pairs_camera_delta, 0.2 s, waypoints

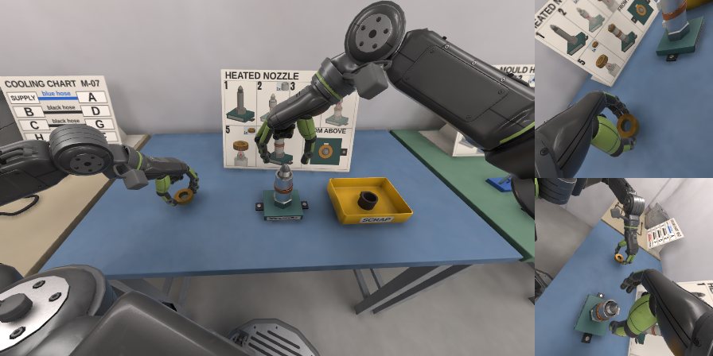R 38 -45 375, 0 73 68, -99 -10 11, 64, tips 15 7 124, 24 85 125, 6 85 125, -10 41 62, -22 40 55. L -225 44 476, 0 73 68, -57 56 -60, 40, tips 15 -19 124, 24 -74 125, 6 -73 125, -10 -40 63, -21 -39 56. Base. Head 22 43. Camera 1254, 0 -73 -68

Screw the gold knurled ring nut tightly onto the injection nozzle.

R: position x=+28 y=-8 z=-11 rotation rx=+0.0 ry=-0.4 rz=-0.5 grip=-1 thumb thumb_x=+0 thumb_y=+0 thumb_z=+0 index index_x=+0 index_y=+0 index_z=+0 middle middle_x=+0 middle_y=+0 middle_z=+0 ring ring_x=+0 ring_y=+0 ring_z=+3 little little_x=+1 little_y=-1 little_z=+3 | L: position x=+19 y=-24 z=-24 rotation rx=+0.0 ry=-0.2 rz=-0.4 grip=-15 thumb thumb_x=+2 thumb_y=-22 thumb_z=-5 index index_x=-1 index_y=+13 index_z=-2 middle middle_x=-1 middle_y=+10 middle_z=-3 ring ring_x=+0 ring_y=+0 ring_z=-3 little little_x=+1 little_y=-1 little_z=-2 | base forward=+0 left=+0 turn_left=+0.0
